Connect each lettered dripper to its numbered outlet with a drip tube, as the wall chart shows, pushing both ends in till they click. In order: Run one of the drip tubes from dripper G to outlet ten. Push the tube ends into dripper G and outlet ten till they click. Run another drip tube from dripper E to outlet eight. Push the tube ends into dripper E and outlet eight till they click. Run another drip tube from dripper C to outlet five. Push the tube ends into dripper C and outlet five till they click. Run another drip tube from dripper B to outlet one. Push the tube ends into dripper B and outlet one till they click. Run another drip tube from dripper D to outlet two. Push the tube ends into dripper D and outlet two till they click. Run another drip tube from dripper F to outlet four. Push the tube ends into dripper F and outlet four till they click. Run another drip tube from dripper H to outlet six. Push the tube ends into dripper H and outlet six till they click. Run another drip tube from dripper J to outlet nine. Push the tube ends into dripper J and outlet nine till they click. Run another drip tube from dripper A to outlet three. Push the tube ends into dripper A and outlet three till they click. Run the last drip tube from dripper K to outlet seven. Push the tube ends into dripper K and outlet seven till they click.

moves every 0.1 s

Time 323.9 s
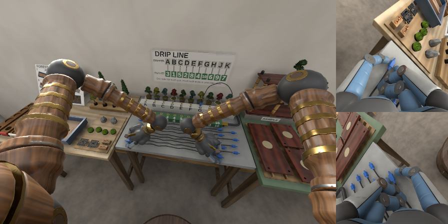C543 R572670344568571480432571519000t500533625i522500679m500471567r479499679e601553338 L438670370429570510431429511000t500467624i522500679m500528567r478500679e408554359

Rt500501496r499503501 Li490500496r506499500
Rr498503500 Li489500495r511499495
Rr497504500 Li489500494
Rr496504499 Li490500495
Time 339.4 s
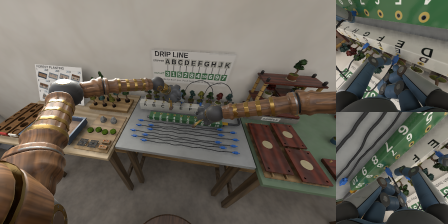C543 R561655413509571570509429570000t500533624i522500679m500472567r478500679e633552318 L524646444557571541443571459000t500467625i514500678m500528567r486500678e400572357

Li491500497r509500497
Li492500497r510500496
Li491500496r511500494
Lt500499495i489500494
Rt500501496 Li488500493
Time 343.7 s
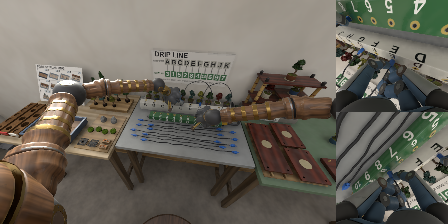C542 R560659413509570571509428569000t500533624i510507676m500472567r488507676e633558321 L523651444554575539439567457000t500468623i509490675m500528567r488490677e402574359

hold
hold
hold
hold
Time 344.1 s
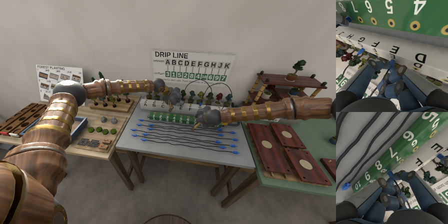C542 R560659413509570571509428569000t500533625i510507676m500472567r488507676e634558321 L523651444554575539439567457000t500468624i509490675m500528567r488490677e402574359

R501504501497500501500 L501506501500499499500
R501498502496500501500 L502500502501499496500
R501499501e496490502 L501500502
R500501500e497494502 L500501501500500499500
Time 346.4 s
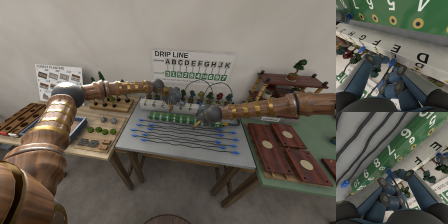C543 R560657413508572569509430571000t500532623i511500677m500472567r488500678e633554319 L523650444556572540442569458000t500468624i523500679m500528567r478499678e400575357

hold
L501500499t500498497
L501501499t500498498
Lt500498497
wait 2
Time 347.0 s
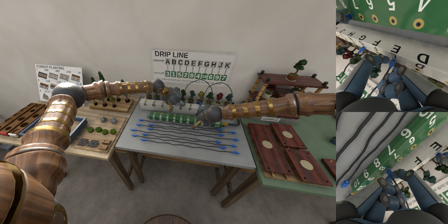C543 R560657413508572569509430571000t500532623i511500677m500472567r488500678e633554319 L524651444556572540442569458000t500467625i523500679m500528567r478499678e400576357

Rt500501495i506500501r494500501 Lt500499496
Rt500501496 Lt500499495
Lt500499496
Rt500502497i506498500r494499500
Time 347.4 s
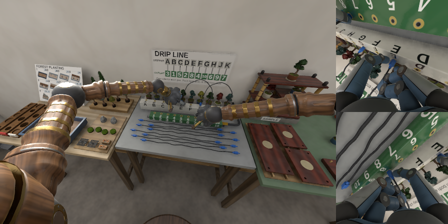C543 R561658412508572569509431572000t500532624i516500678m500472567r483500679e633554318 L523651443556572540442569457000t500468624i523500679m500528567r478499678e400576357

Rt500502498i506498500r494500500 Lt500498497
Rt500502497i506500500 Lt500498498
Rt500501495r498500500 Lt500498497
Rt500501495
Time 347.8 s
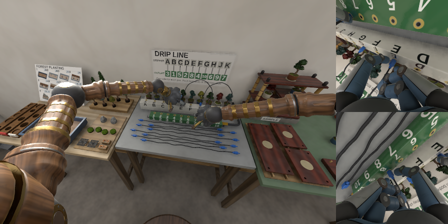C543 R561658412508572569509431572000t500532623i522499678m500472567r478500679e633554319 L523651443556572540442569458000t500467625i523500679m500528567r478499678e400576357

Rt500501495i500501501
Rt500501495 L500499499t500499496
Lt500499495
Rt500502496 Lt500499496
R499499498 L499498498
R499494492t500502497 L494494494t500498497
R500488484t500502497 L488489489t500498498
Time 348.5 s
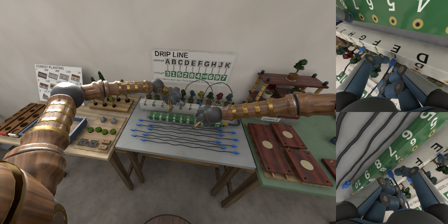C543 R560657411508572569509431572000t500532624i522500679m500472567r478500678e633554318 L522650442556572540442569457000t500467625i523500679m500528567r478499678e398575356

R502482474500498500500t500502498 L479482481500501500500e478487491
R504478467499496500500 L471479475499502501500e471483487
R507479467492490500500 L470480472495505506500
R510483471485484500500e512456473 L473484473492509512500t500499495
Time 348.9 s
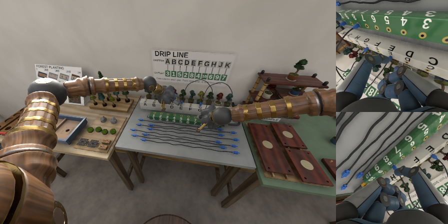C543 R562649399503575566503434575000t500533625i522500679m500472567r478500678e640543310 L511642433555575537438566458000t500467625i523500679m500528567r478499678e387566351

R512486475483483500500e510460474 L477488475491510514500
R512489477483483500500t500501496e503464479 L479492475491509515500
R512491478483484499500t500501495e501472484 L479493475491509515500t500499497
R512491479484484497500t500501496e500480489 L479493474491509515500
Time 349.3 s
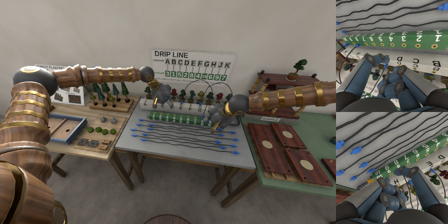C543 R567645387491589545482454587000t500533624i522500679m500472567r478500678e643528299 L501639422542589521421546460000t500467624i523500679m500528567r478499678e386555350

R513492479484484496500e504495492 L479495473492509515500t500498497
R515494478483483495500t500502498e511515494 L478497471492509517500t500498497
R516496476481481494500e514529498 L477498469492510519500
R516498476481481492500e510533505 L479499468493510519500
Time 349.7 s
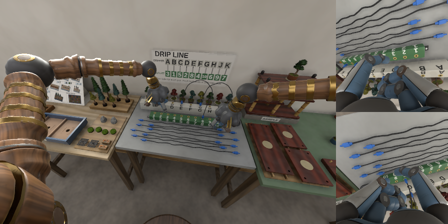C543 R573643377490598519457478587000t500533625i522500679m500472567r478500678e647530295 L490638409521598506408522468000t500467625i523500679m500528567r478499678e390545350

R516499477482481491500e500521512 L479502468494510519500t500499496
R515501477483481489500 L479504467494510520500
R515503478484481487500t500501496 L479505467495510520500t500499496e525484507
R514505479485481486500t500501495 L480507469496510520500e526486507
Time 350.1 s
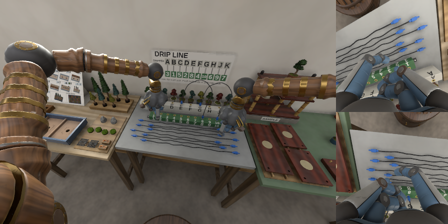C543 R581644366504600494432507573000t500533624i522500679m500472567r478500678e645534300 L480640395493600498402493482000t500467624i523500679m500528567r478499678e396537351

R513506481486481486500t500501496 L482508470496510520500t500498497e530489509
R513508482488481485500e479505526 L484510471497510520500
R512511483489481483500t500502498e482516526 L486512472498510520500t500498497e528509513
R510513484490481482500e479515528 L488515474499510520500e527520515
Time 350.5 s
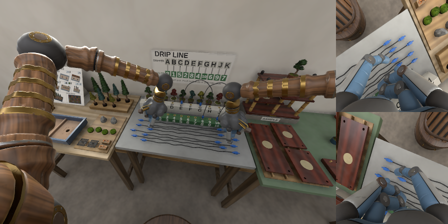C543 R587647358528594481419534548000t500533625i522500679m500472567r478500678e638535308 L471644383465594498406465497000t500467625i523500679m500528567r478499678e406534354

R508514486491481482500e472508530 L490517476499510520500
R505515487492481481500 L492518478500510520500t500499496
R503517488494481481500 L494520480501510520500t500499495
R501521490495484482500t500501496 L497523482502508519500t500499496
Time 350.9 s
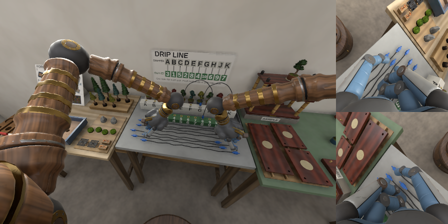C543 R592654352557580483422559520000t500533625i522500679m500472567r478500678e626539320 L467652374440580505421440510000t500467624i523500679m500528567r478499678e421540360

R499523492497488484500t500501495 L500524485502506516500
R497522495t500501496 L502523490501503509500t500498498
R495518497499498497500e487516511 L503518494e517517505
R497509498t500502498 L501509496
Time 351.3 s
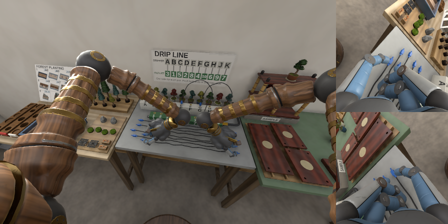C543 R591663350569571487430570509000t500533624i522500679m500472567r478500678e617546328 L467661370429570510431429513000t500467625i523500679m500528567r478499678e434548363

hold
R499499499
Lt500499496
Lt500499495
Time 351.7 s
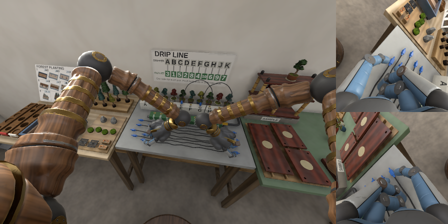C543 R591663350570571487430571509000t500533625i522500679m500472567r478500678e616547329 L467661370429570510431429513000t500467625i523500679m500528567r478499678e434548363

Rt500501496 Lt500499496
Rt500501495 L500499500
Rt500501496 Lt500498497
Lt500498497
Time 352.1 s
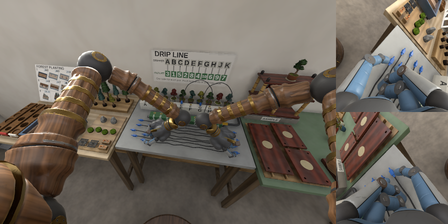C543 R591663350569571487430571509000t500533624i522500679m500472567r478500678e616547329 L467661370429570510431429513000t500467625i523500679m500528567r478499678e434548363

Rt500502498
hold
L499500499
R502500499 L492506501t500499496
R504502500501500500500 L484515504501500500500
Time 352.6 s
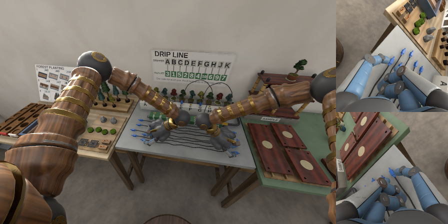C543 R592663350569571487430571509000t500533625i522500679m500472567r478500678e617547329 L466662370429570510431429513000t500467624i523500679m500528567r478499678e433549363

R505503500t500501496 L485516503
R505503499t500501495 L493511500
R506503499t500501496 L498505493500497500500t500498497
R507504499 L498501485500492500500
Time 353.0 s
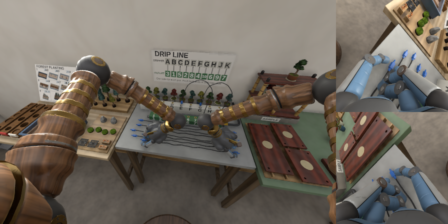C543 R594665350569571488430570510000t500533624i522500679m500472567r478500678e618547328 L462668370429570509431429511000t500467625i523500679m500528567r478499678e431553364

R507504500t500502498 L497499486500493500500r500501501
R506503500 L498500493500497500500t500499497
R503505499 L500501500
R501508499 L501501503t500499496
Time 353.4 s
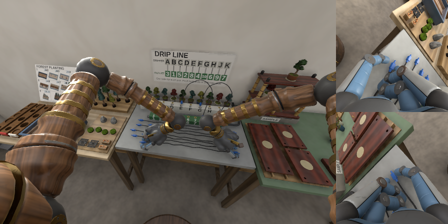C543 R597667351569571488430570510000t500533625i522500679m500472567r478500678e620549327 L461668367429570504430429506000t500467625i523500679m500528567r478500679e430554364

R499508500 L500503503t500499495r500499499
R499506499t500501496 L499504501t500499496
R499503499t500501495 L499503500
Rt500501496r498502501 L500501499t500498498
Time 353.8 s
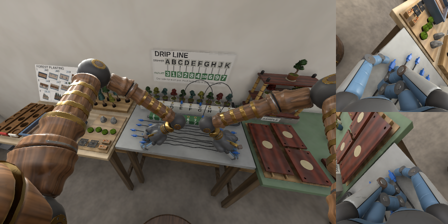C543 R597670351570571488430571510000t500533624i522500679m500472567r479498678e619551328 L461670368429570504430428506000t500467624i523500679m500528567r478500678e430555364

R500500499r496504502
Rt500502498r495505503
Ri501500500r494507503
Rr493508503
Rr493508503 Lt500499496
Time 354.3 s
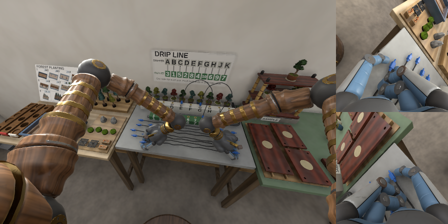C543 R597670351570571488430571510000t500533625i522500679m500472567r478499679e620551328 L461670368429570504430429506000t500467625i523500679m500528567r478500678e430556364

R500501499500500500500r493509502 Lt500499495
Rt500501496r493508502 L500501500t500499496
Rt500501495r493508501
R499501500t500501496i499500500 Lt500498497r500500501
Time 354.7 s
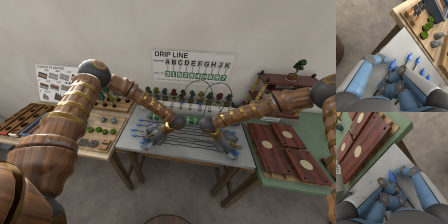C543 R597670351570571489430571511000t500533624i523500679m500472567r478500679e620551328 L462670368429570504430429506000t500467624i523500679m500528567r478500678e430556364

Rr493507501 L499500499t500498497r499499502
Rt500502498r494506502 Li499500501r500499502
Rr495504502 Lr499498502
Rr498503502 Lr498497501
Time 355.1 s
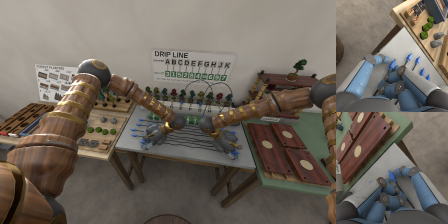C543 R596670351570571489430571510000t500533625i522500679m500472567r476501678e619551328 L461670368429570504430428506000t500467625i522500679m500528567r479501679e430556364

Rr502502501 L499501499t500499496i495499500r502497501
Rr504501500 Li488499494r512498494
Rt500501496r504501500
Rt500501495r503500500 Li492499495
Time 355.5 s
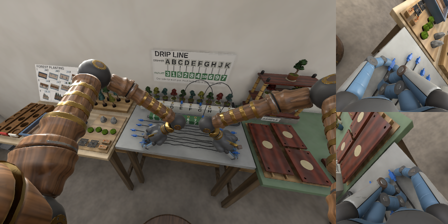C543 R596670351570571489430571510000t500533624i522500679m500472567r480500679e619551328 L461670368429570504430428506000t500467624i514500676m500528567r486500676e430556364

Rt500501496r501501500 Lt500498497i495500497
Ri501500500r498501500
Rt500502498r496502500
Ri502500501r494502501 Lt500499496
Rr493503501
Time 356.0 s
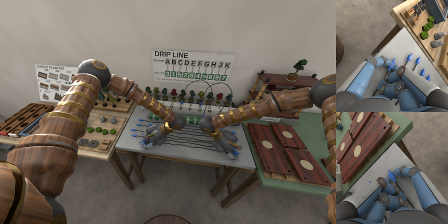C543 R596670351570571488430571510000t500533625i522500679m500472567r478500678e619551328 L461670368429570504430429506000t500467624i514500676m500528567r486500676e430556364

Ri502500501r493503502 Lt500499495
hold
Rt500501496i501501500r497503503
Rt500501495i500501500r501502501
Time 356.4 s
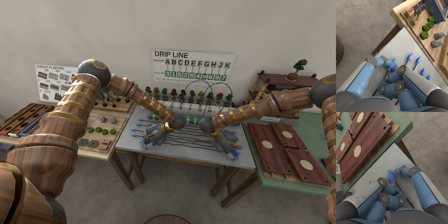C543 R596670351570571488430571510000t500533625i523500679m500472567r476500679e619551328 L461670368429570504430429506000t500468624i514500676m500528567r486500676e430556364

Rt500501496i499501500r504502501
Ri496500500r501502500
Rt500502498i489500495r506501500
Ri488500494r512501494
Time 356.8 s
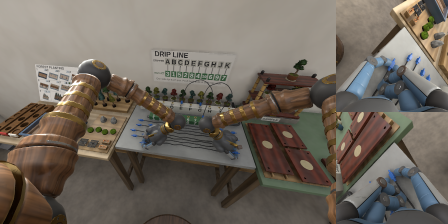C543 R596670351570571489430571510000t500533625i519500678m500472567r479500679e619551328 L461670368429570504430429506000t500467623i514500676m500528567r486500676e430556364

hold
Rr508501495
hold
Rt500501496
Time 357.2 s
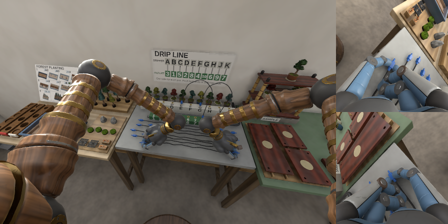C543 R596670351570571488430571510000t500533625i514500675m500472567r485500676e619551328 L461670368429570504430429506000t500468623i514500676m500528567r486500676e430556364

hold
Rr505500497
Rt500501497i496500497
hold
hold
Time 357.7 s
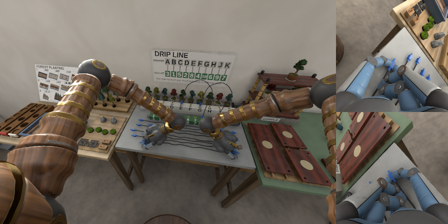C543 R596670351570571488430571510000t500533624i514500675m500472567r485500676e619551328 L461670368429570504430429506000t500468624i514500676m500528567r486500676e430556364

hold
hold
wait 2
R499499499i506500500r494500500
hold
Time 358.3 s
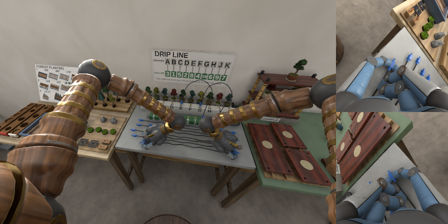C543 R596670351570571488430571510000t500532624i516500674m500472567r483500676e619551328 L461670368429570504430429506000t500468624i514500676m500528567r486500676e430556364

Rt500501495
Ri506500500r494500501
Ri505500503r496500502
Ri502500502r498500502
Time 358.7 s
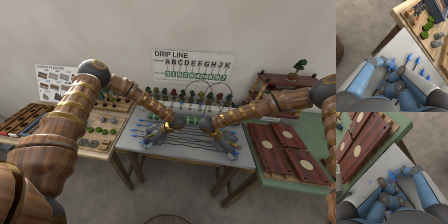C543 R596670351570571488430571510000t500532623i523500676m500472567r477500677e619551328 L461670368429570504430429506000t500468623i514500676m500528567r486500676e430556364

Rt500502497i498500501r500500502
Ri499500501r502500501
Rt500502498i500500502r503500501
hold
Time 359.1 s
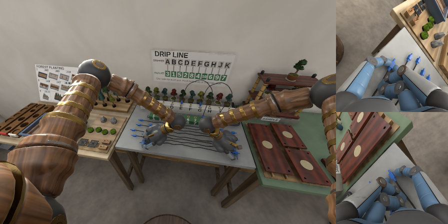C543 R596670351570571488430571510000t500533625i523500678m500472567r479499679e619551328 L461670368429570504430429506000t500468624i514500676m500528567r486500676e430556364

hold
R500494499r499502500
R499488498r497503499
R495488497500499500500t500501496r498501500
